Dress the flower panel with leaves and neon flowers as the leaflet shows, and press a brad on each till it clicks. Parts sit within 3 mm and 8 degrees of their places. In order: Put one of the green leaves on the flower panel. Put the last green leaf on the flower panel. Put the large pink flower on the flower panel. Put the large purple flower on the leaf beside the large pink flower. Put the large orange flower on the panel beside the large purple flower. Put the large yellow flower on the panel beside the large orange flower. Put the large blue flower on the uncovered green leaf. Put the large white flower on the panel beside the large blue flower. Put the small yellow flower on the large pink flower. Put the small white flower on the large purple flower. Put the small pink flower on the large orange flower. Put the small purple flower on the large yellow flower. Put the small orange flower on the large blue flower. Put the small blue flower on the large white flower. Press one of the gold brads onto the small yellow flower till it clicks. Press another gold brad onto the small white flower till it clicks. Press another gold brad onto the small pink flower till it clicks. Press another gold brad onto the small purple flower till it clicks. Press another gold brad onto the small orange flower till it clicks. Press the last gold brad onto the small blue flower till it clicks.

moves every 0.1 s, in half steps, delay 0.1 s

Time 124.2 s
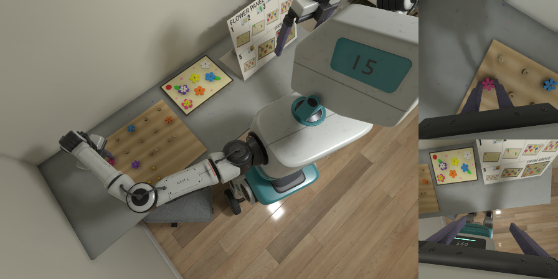C570 R567640384499600500590500543128e631608400 L384726307499600500524500597034e445663263

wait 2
L500480500
L505462504
L523462523500502500500
L545474543498506499500
L562486559498506499500
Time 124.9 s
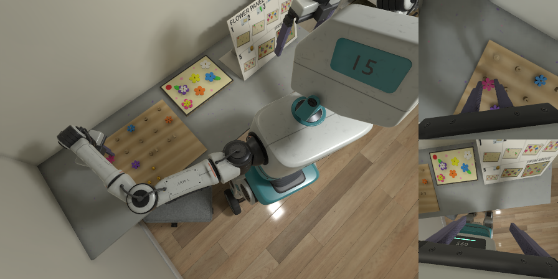C570 R567640384500600500590500543128e631608399 L387720310499600500525500597034e445663263

L571494569501506498500
L576498573501506498500
L577500574501506498500
L576500571501506498500
L575500570501506498500
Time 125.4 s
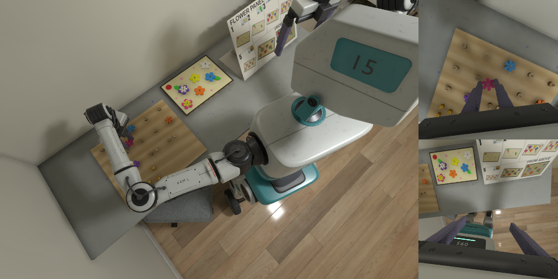C570 R567640384500600500590500543128e631608400 L407718329498600500530501595034e445663264

L575500570501506498500
L576502573501506498500
L576502573501506498500
L576500571501506498500
L575498570501506498500e487504557
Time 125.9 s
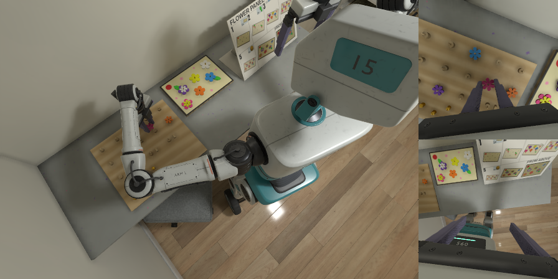C570 R567640384500600500590500543128e631608399 L428719348499600500535501593034e441665274

L574498572e488502564
L576500573500504500500
L576500573500506500500
L573498574503506499500
L575498575503506499500
